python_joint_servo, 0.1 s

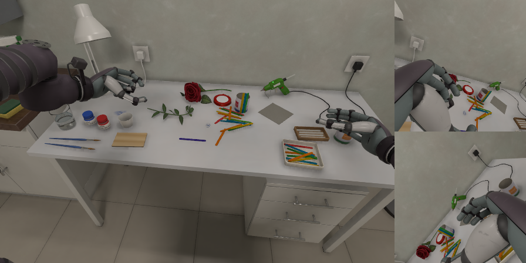R joints 29 -7 3 117 82 34 -22, 556 -298 266, 58 79 -20, 76 -61 -20, 73, tips 16 3 142, 20 90 141, 4 93 141, -12 97 136, -27 99 121. L joints 25 -2 14 103 55 41 -19, 574 221 304, 23 -84 -49, -97 -23 -7, 33, tips 16 -4 133, 15 -69 123, 7 -35 80, -9 -32 70, -22 -32 63. Torso joints 349. Camera 54 9 649, 73 8 -68, 11 -99 0
right.servo_j([0.512, -0.129, 0.046, 2.040, 1.424, 0.589, -0.391])
right.gripper.move(0.073)
right.move_thumb(0.016, 0.003, 0.142)
right.move_index(0.020, 0.090, 0.141)
right.move_middle(0.004, 0.093, 0.141)
right.move_ring(-0.012, 0.097, 0.136)
right.move_little(-0.027, 0.099, 0.121)
left.servo_j([0.441, -0.038, 0.240, 1.791, 0.959, 0.708, -0.340])
left.gripper.move(0.033)
left.move_thumb(0.016, -0.004, 0.133)
left.move_index(0.015, -0.069, 0.123)
left.move_middle(0.007, -0.035, 0.080)
left.move_ring(-0.009, -0.032, 0.070)
left.move_little(-0.022, -0.032, 0.063)
torso.move(0.349)

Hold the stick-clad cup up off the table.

right.servo_j([0.447, 0.047, 0.105, 1.931, 1.495, 0.442, -0.540])
right.gripper.move(0.094)
right.move_thumb(0.015, -0.012, 0.140)
right.move_index(0.021, 0.096, 0.141)
right.move_middle(0.004, 0.097, 0.141)
right.move_ring(-0.013, 0.097, 0.136)
left.servo_j([0.355, 0.023, 0.327, 1.842, 0.638, 0.504, -0.189])
left.gripper.move(0.021)
left.move_thumb(0.015, -0.015, 0.122)
left.move_index(0.015, -0.064, 0.122)
left.move_middle(0.007, -0.035, 0.081)
left.move_little(-0.022, -0.031, 0.063)
